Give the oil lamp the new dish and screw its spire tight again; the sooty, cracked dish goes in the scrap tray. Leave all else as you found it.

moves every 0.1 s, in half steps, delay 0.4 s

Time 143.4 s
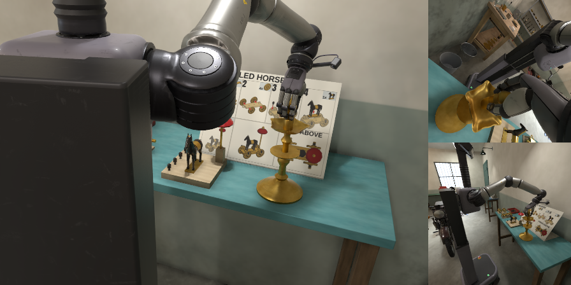C526 R555579463501600500453500412020t513524605i518556605m503557606r489552603e511512440

R497498499500504500500t501513496i499494498
R497498499500510500500
R496498497502544499500m500493498
R496498497502586499500
R496498497502624499500
R496498497500642500500
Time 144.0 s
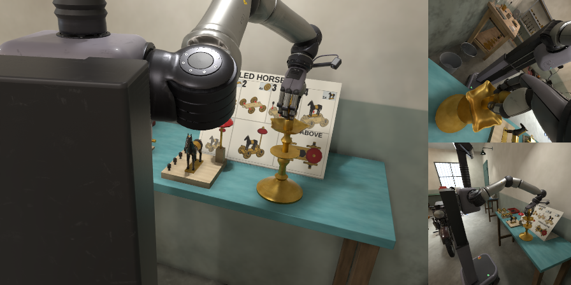C526 R555580463501600500452500412018t513526604i517555605m503557606r489549603e512512440

R495498498500648500500t500513496i500492498
R496498500501648502500t500515496i500491498
R496498500501650502500t500515495m501492497
R496500502501650502500
R497500504500650500500m500492497
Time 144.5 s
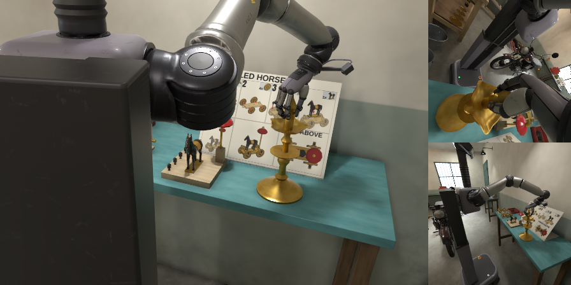C526 R554580461501600500408501462017t513526604i517555605m503557606r489550603e518509437

R497500504500650500500
R497500504499650498500
R500500504499650498500
R500500504499650498500
R502500504501650497500e400472482
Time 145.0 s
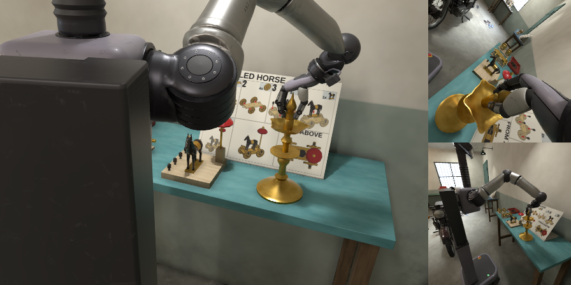C526 R551580462500600499421500561017t514526604i518555605m503557606r489550603e512499433

R504500503502650499500e423456460
R505500502502648499500e462438441
R504500500500644500500t499517495m501495499
R504500500497636499500
R504498500497624499500
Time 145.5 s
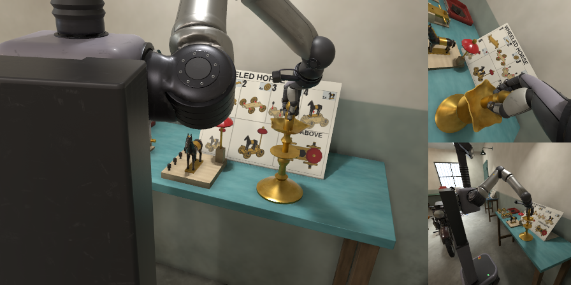C526 R550580465499600500513500599017t514525604i518554605m503555605r489550603e493492430

R504498500499612498500
R505498497499598498500
R504498498499586498500
R501500497497574499500
R500500496498566501500
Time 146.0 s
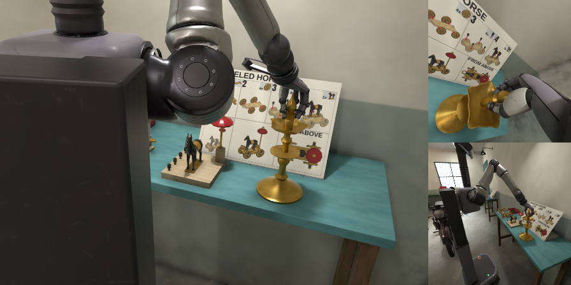C526 R552580467499600501589500546017t514524605i518554605m504555606r489550603e497482419

R500500496498548501500
hold
hold
hold
Rt503518494i499494498m500493497
